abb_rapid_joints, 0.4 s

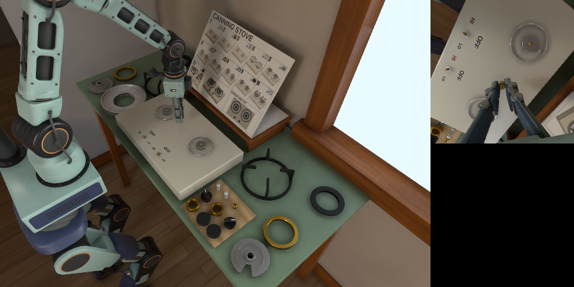R joints -15 19 -16 119 7 43 -143, 439 1 126, 0 -1 -100, 67 74 -1, 14. Torso joints 355. Base. Camera 28 -707 895, 42 51 -75, 78 -62 1
MoveAbsJ [-14.8,19.2,-16.2,118.8,6.6,42.9,-143.0], vmax, fine, tool0;
g_MoveTo 13.8;
Set_torso [354.6];
Set_base [0.0,0.0,0.0];

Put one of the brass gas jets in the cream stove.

MoveAbsJ [-18.5,21.6,-6.8,115.8,3.8,42.7,-154.1], vmax, fine, tool0;
g_MoveTo 0.2;
Set_base [-0.1,0.1,0.0];
